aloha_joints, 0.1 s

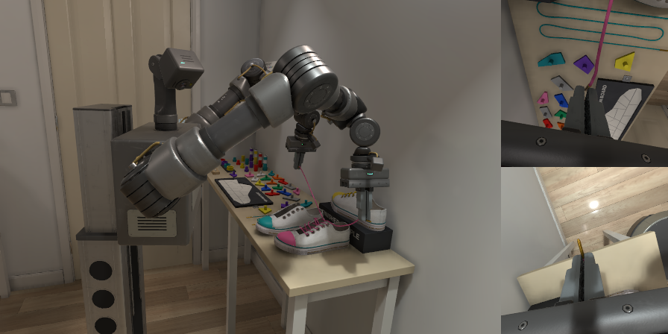R joints 130 5 -130 84 -74 38 58, 573 -179 200, 3 -21 -98, -99 -15 0, 2. L joints 138 21 -134 104 -76 34 74, 501 301 207, -4 27 -96, -99 -15 0, 3. Torso joints 608. Base. Camera 228 -906 507, 7 97 -25, 100 -6 4
[2.411, 0.367, -2.342, 1.817, -1.325, 0.601, 1.286, 0.03, 2.272, 0.093, -2.265, 1.458, -1.296, 0.660, 1.008, 0.02, 0.608, 0.000, 0.000, 0.000]

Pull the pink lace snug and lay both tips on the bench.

[2.453, 0.355, -2.420, 1.826, -1.326, 0.600, 1.242, 0.06, 2.295, 0.099, -2.317, 1.456, -1.323, 0.646, 0.951, 0.00, 0.609, 0.000, 0.000, 0.000]
